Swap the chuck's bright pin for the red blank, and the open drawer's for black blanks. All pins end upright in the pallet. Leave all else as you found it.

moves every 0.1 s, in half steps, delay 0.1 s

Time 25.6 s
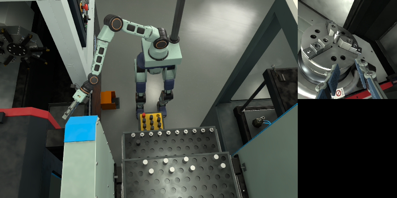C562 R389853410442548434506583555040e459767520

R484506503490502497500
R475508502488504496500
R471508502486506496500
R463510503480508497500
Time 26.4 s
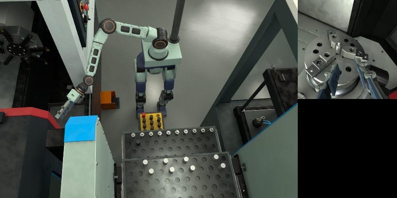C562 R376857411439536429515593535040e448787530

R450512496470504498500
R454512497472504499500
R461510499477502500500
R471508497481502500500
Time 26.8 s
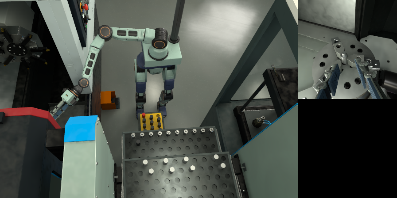C562 R365859411437522426518597514040e442810536

R477506502484502502500
R487504500490500501500
R492502501494500500500
hold
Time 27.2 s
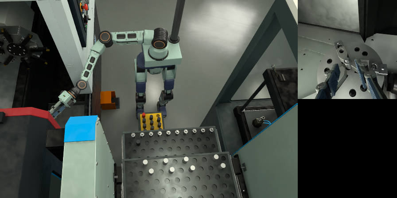C562 R360861411436514424519598503040e442825538

hold
hold
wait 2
R494502496
R488502491
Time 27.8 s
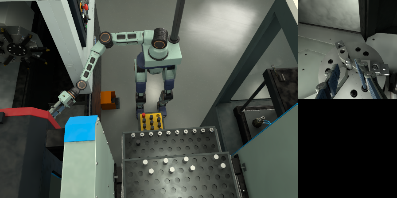C562 R359861411436513424519598501040e442826538

R482504485
R476504481501500502500
R468506475
R463508473
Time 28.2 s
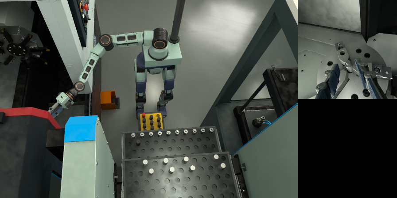C562 R356862408436513424518598501040e442829534

R469508471
R477504472
R486502473
R492500477
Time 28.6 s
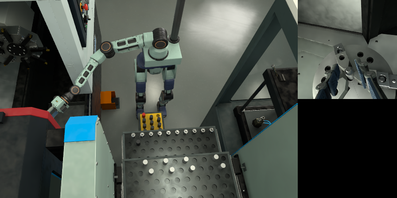C562 R349863401437513424518598501040e444835523

R497502484
R495500491
hold
hold
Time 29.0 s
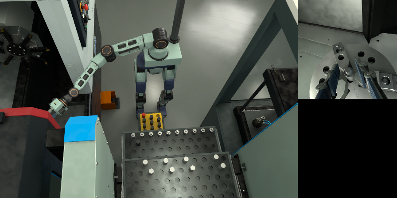C562 R347863398436512424518598501040e446837517

hold
R501500502500500500493
R503500503500500500490
R504498505
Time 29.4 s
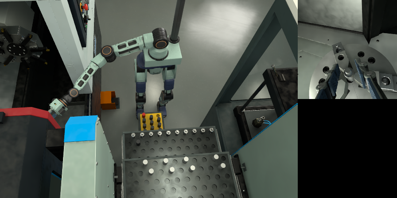C562 R348863398436512424518598501036e446837517

hold
hold
hold
R500500500500500500470
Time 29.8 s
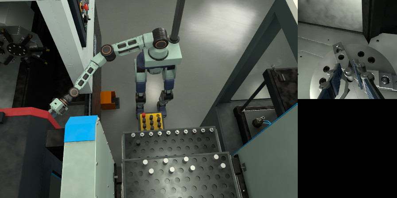C562 R348863398436512424518598501030e445836519

hold
hold
hold
hold
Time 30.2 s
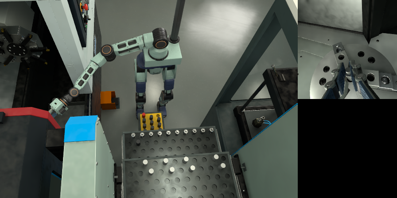C562 R348863398436512424518598501013e445836519

hold
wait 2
R501500502
R501498504
R502496506
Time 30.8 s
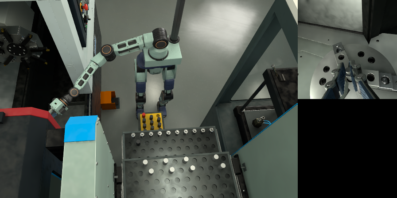C562 R348863398436512424518598501013e445836519

R503494508
R501494510
R500494511
R500496511
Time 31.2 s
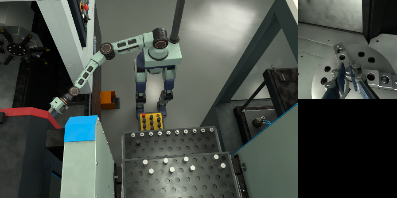C562 R348862400436513424518598502013e444834521

R501498510
R500498513
R500498513
R500498513
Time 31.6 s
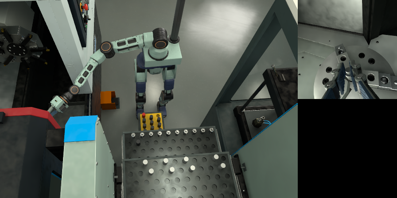C562 R348862403436513424518598502013e444834524

R500500513
R498500513
R500500513
R501498510
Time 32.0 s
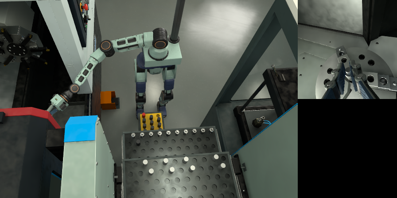C562 R348862405436513424518598502013e443834526

R500498511
R498498511
R498500511
R500500511
